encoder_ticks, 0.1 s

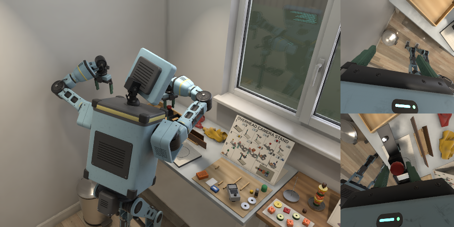R joints 125 13 -90 89 103 -94 21, 477 -11 315, 0 -1 -100, 81 -58 1, 47. L joints 161 82 -106 119 -68 115 -139, 333 420 405, 0 1 -100, 1 -100 -1, 110. Torso joints 446. Base. Camera -996 -820 1370, 73 40 -55, 48 -88 0
3472,2199,1026,3057,3214,981,2290,47,3875,2979,844,3399,1276,3356,468,110,446,0,0,2048

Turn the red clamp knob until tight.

3459,2200,1044,3060,3201,970,2004,47,3876,2978,845,3399,1277,3357,468,110,446,0,0,2048
